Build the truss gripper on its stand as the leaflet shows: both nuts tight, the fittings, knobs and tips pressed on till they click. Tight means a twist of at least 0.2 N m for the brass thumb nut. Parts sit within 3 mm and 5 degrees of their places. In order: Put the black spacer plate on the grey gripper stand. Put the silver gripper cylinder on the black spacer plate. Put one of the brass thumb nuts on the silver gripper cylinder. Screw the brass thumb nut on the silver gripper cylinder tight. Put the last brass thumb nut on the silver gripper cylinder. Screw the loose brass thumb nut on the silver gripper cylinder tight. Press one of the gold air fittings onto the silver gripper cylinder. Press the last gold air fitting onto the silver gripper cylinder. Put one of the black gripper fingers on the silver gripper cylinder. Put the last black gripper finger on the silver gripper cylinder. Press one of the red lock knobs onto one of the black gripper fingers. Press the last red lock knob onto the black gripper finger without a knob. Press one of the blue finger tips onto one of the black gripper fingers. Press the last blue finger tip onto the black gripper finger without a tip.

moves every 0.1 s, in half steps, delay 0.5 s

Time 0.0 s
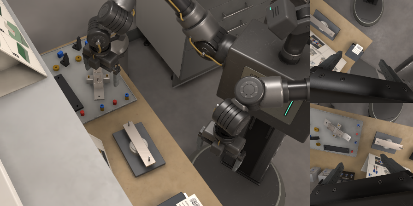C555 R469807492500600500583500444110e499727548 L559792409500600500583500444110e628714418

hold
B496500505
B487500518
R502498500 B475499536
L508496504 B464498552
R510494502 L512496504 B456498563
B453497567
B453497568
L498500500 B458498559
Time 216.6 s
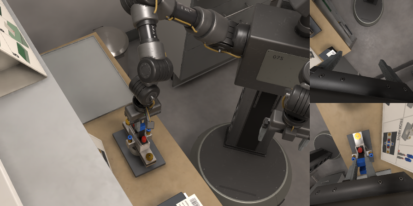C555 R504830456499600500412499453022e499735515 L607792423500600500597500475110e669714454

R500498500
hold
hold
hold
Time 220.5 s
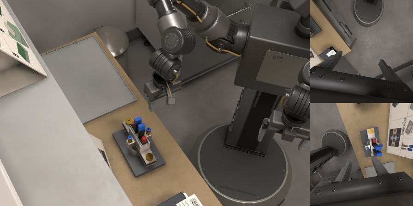C555 R519810466500600500412500453059e507725527 L607792423500600500597500475110e669714454

hold
hold
hold
hold
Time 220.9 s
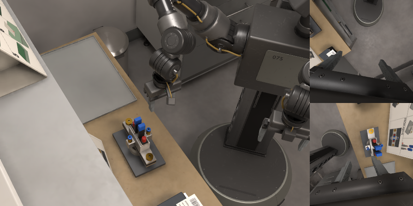C555 R519810466500600500412500453059e507725527 L607792423500600500597500475110e669714454

done
